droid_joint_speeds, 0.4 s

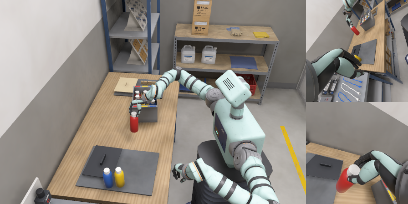R joints 83 75 -63 115 87 -96 136, 542 -240 305, 29 27 -92, 79 -61 7, 25, tips 12 15 104, 19 52 106, 3 52 105. L joints 27 100 2 120 147 -79 1, 363 281 341, 4 -4 -100, -50 86 -6, 12, tips 12 -27 105, 17 -52 105, 4 -51 106. Torso joints 303. Base. Camera 554 993 1307, -8 -80 -60, -99 11 -1

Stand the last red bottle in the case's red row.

[-0.32, 0.60, 0.13, 0.01, -0.07, 0.45, -0.39, 0.88, 0.000, 0.000, 0.000, 0.000, 0.000, 0.000, 0.000, 0.000, 0.000, 0.01, 0.00, -0.01, 0.00, 0.00, 0.00, 0.00, 0.85, 0.000, 0.000, 0.000, 0.000, 0.000, 0.000, 0.000, 0.000, 0.000, 0.000, 0.000, 0.000, 0.000]
